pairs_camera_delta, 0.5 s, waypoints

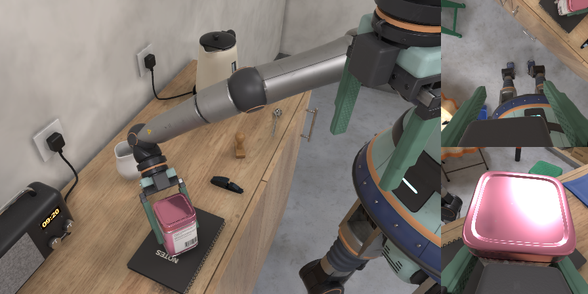R -97 190 813, 37 93 -7, -88 33 -34, 73. L 156 3 391, 0 72 69, -35 -65 68, 80. Camera 764, 0 -72 -69

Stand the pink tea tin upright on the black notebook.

R: position x=+0 y=+3 z=+3 rotation rx=+0.6 ry=+0.1 rz=+0.3 grip=-10 | L: position x=+0 y=+0 z=+0
